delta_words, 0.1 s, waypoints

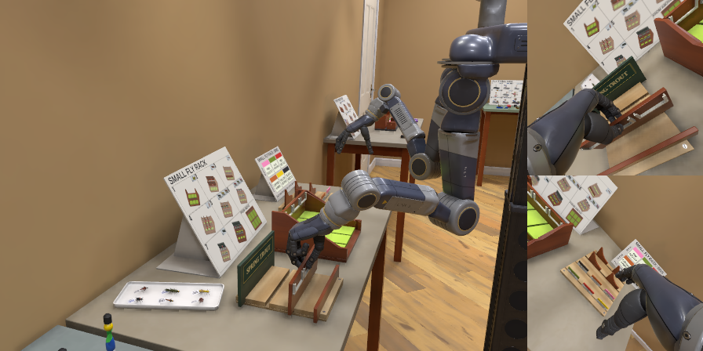R 340 358 1658, 0 100 0, -99 0 12, 96, tips 15 -12 123, 21 106 124, 4 106 125, -13 107 122, -28 104 102. L 96 488 992, -6 100 2, 93 6 -37, 3, tips 15 -36 124, 23 -54 125, 6 -54 125, -10 -40 63, -21 -39 57. Base. Camera 576, 0 26 96, 100 0 0

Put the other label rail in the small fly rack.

R away 1t500500500 L right 1 up 48 away 3 tipaway 0 close 3t502481493i498508497m500510495r500500496l501499497 B500500500
